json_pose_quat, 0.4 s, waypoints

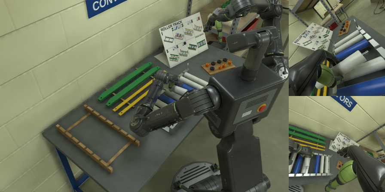R 296 -11 522, 0 0 -100, 100 0 0, 96, tips 15 -12 123, 21 106 124, 4 106 125, -13 107 122, -28 104 102. L 420 104 123, 10 -14 -98, -56 81 -17, 32, tips 15 -23 124, 24 -70 125, 6 -70 125, -10 -43 56, -22 -41 51. Base. Camera -532 752 1156, 65 -31 -70, -43 -90 0
{"right": {"position": [0.296, -0.011, 0.522], "rotation": [0.000, -0.708, -0.707, 0.001], "gripper": 0.096, "thumb": [0.015, -0.012, 0.123], "index": [0.021, 0.106, 0.124], "middle": [0.004, 0.106, 0.125], "ring": [-0.013, 0.107, 0.122], "little": [-0.028, 0.104, 0.102]}, "left": {"position": [0.420, 0.104, 0.123], "rotation": [0.027, -0.299, 0.950, -0.084], "gripper": 0.032, "thumb": [0.015, -0.023, 0.124], "index": [0.024, -0.070, 0.125], "middle": [0.006, -0.070, 0.125], "ring": [-0.010, -0.043, 0.056], "little": [-0.022, -0.041, 0.051]}, "base": [0.000, 0.000, 0.000]}

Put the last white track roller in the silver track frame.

{"right": {"position": [0.296, -0.012, 0.522]}, "left": {"position": [0.408, 0.031, 0.093], "rotation": [0.019, -0.218, 0.972, -0.085], "gripper": 0.017, "thumb": [0.017, -0.043, 0.119], "index": [0.022, -0.060, 0.123], "middle": [0.006, -0.061, 0.122], "ring": [-0.010, -0.043, 0.055], "little": [-0.021, -0.041, 0.051]}}
